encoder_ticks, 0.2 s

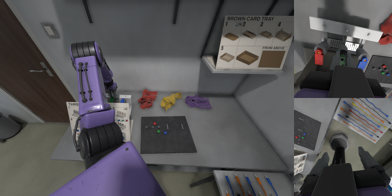R joints 168 33 40 112 -3 -98 75, 392 -161 492, 0 0 -100, 0 -100 0, 94. L joints 155 51 -57 82 11 -50 -4, 244 720 187, 0 0 -100, 78 -63 0, 20. Torso joints 826. Base. Head 53 45. Camera 99 65 784, 42 56 -71, 80 -60 0
3957,2426,2504,3325,2009,929,2907,94,3810,2631,1399,2978,2168,1482,2002,20,826,0,0,2048,2653,2563

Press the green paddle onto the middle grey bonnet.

3957,2426,2504,3325,2009,929,2907,94,3802,2640,1405,2976,2164,1492,2000,12,826,0,0,2048,2653,2564
